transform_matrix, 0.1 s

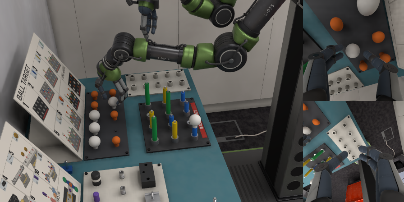R 497 -113 206, 0 0 -100, -45 -89 0, 26, tips 0 -22 146, 12 21 147, -12 21 147. L 658 73 44, -1 0 -100, 83 -56 -1, 49, tips 0 33 145, 12 -32 147, -12 -32 146. Base. Camera 616 1215 843, -7 -81 -59, -99 12 -4
right matrix: 0.894 -0.448 -0.001 0.497 -0.448 -0.894 0.001 -0.113 -0.001 0.000 -1.000 0.206; gripper: 0.026; thumb: 0.000 -0.022 0.146; index: 0.012 0.021 0.147; middle: -0.012 0.021 0.147
left matrix: 0.559 0.829 -0.008 0.658 0.829 -0.559 0.005 0.073 0.000 -0.009 -1.000 0.044; gripper: 0.049; thumb: 0.000 0.033 0.145; index: 0.012 -0.032 0.147; middle: -0.012 -0.032 0.146
base: 0.000 0.000 0.000

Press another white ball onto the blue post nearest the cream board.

right matrix: 0.894 -0.448 -0.001 0.497 -0.448 -0.894 0.000 -0.113 -0.001 0.000 -1.000 0.206
left matrix: 0.559 0.829 -0.002 0.658 0.829 -0.559 0.003 0.074 0.001 -0.004 -1.000 0.039; gripper: 0.048; index: 0.012 -0.032 0.146; middle: -0.012 -0.032 0.147
